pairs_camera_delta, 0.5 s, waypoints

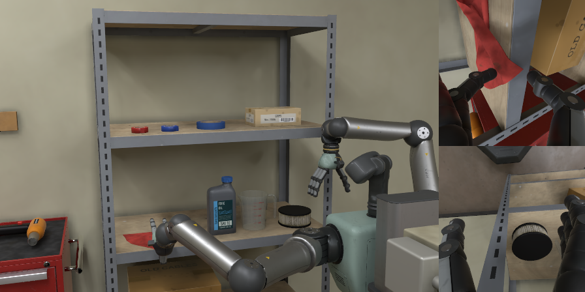R 425 169 1730, 2 99 15, -96 6 -27, 126, tips 0 -75 145, 23 74 147, 0 74 147, -23 74 147. L -213 374 1642, -21 40 89, 15 91 -38, 40, tips 0 30 145, 23 -100 131, 0 -28 147, -23 -103 129. Camera 623, -1 -99 -15

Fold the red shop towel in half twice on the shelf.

R: position x=+0 y=+0 z=+0 rotation rx=+0.0 ry=+0.0 rz=+0.1 | L: position x=-3 y=+2 z=+13 rotation rx=-0.1 ry=+0.0 rz=+0.0 grip=-1 thumb thumb_x=+0 thumb_y=+0 thumb_z=+0 index index_x=+0 index_y=-3 index_z=-3 middle middle_x=+0 middle_y=+0 middle_z=+0 ring ring_x=+0 ring_y=+0 ring_z=+0
